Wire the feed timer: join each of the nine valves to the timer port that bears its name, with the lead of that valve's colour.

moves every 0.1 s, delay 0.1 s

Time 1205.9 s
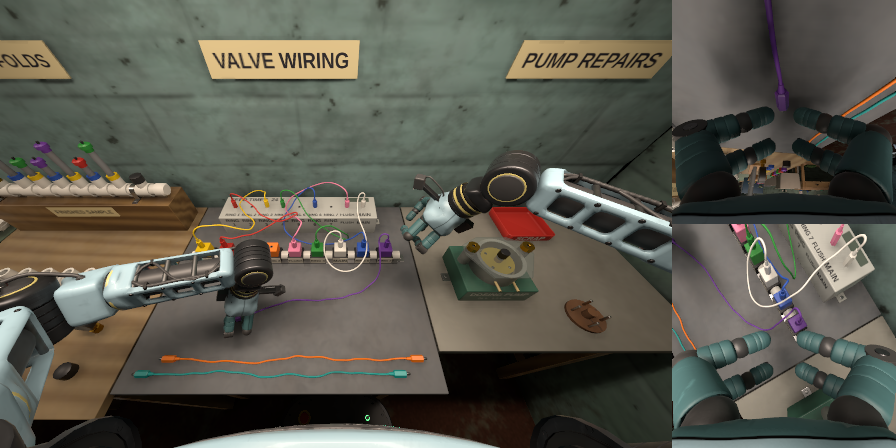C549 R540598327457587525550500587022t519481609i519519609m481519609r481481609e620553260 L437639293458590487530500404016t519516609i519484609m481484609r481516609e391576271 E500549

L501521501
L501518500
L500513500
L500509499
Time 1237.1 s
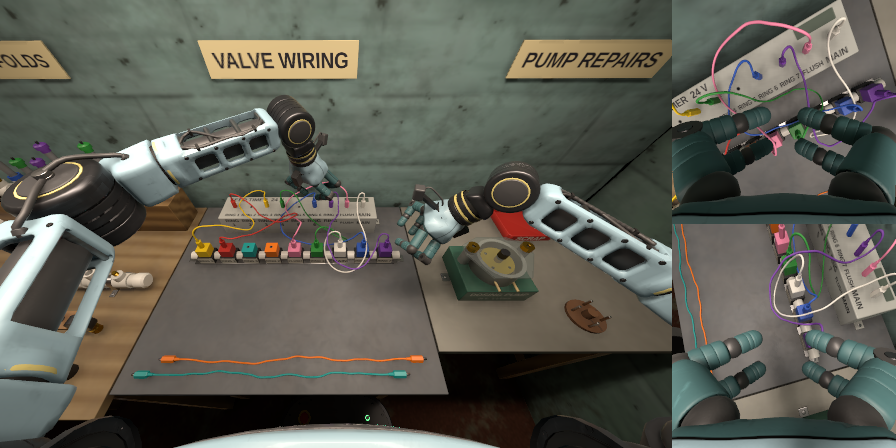C549 R535599321444581516526500597037t519473611i519527611m481527611r481473611e618568258 L484595355515595526586500449022t519519609i519481609m481481609r481519609e413548292 E500549

L475505454506522493500
L476508454507523493500
L476508454507523493500
L477508456507523493500
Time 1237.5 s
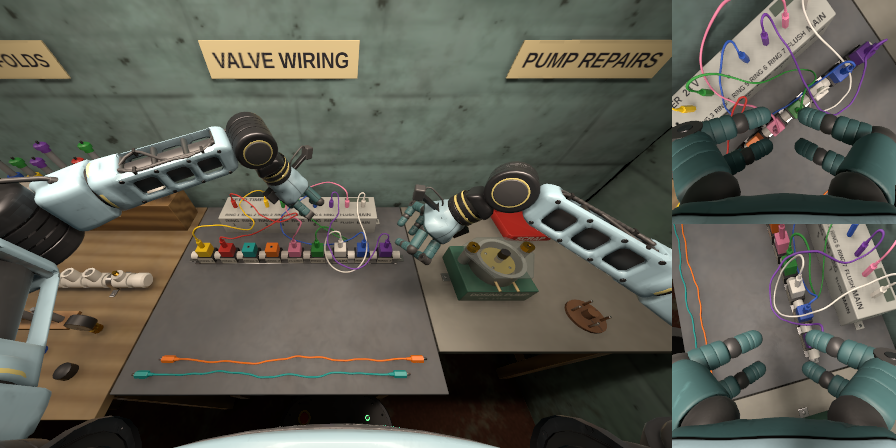C549 R535599321444581515526500597037t519473611i519527611m481527611r481473611e618568258 L477596341529592528572499430022t519519609i519481609m481481609r481519609e396552282 E500549

L478508459506522494500
L483506466505518495500
L487505474503513496500
L493503484502508497500
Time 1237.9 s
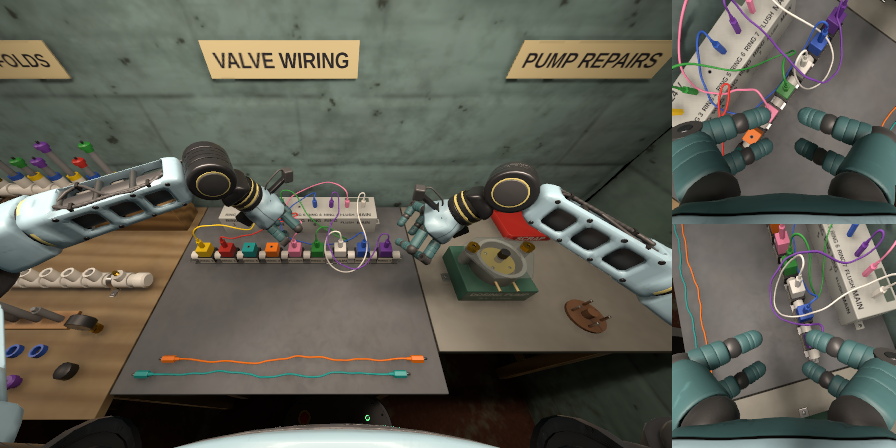C549 R535599322444581515526500597037t519473611i519527611m481527611r481473611e618568258 L471598328541587527554500416022t519519609i519481609m481481609r481519609e385554270 E500549

hold
hold
hold
hold
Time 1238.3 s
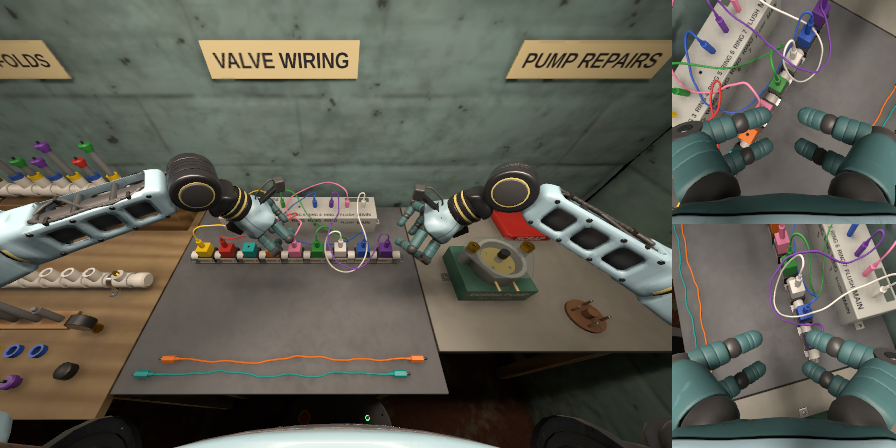C549 R535599322444581515526500597037t519473611i519527611m481527611r481473611e618568258 L470599326544586526550500413022t519519609i519481609m481481609r481519609e383555268 E500549

R500499499
R500494499e500495501 L499494499e500492501
R500486499e500487501 L499486499e500484501
R500476499e499480502 L500477499e500477501
R499470498e499475502 L500470498e501473501
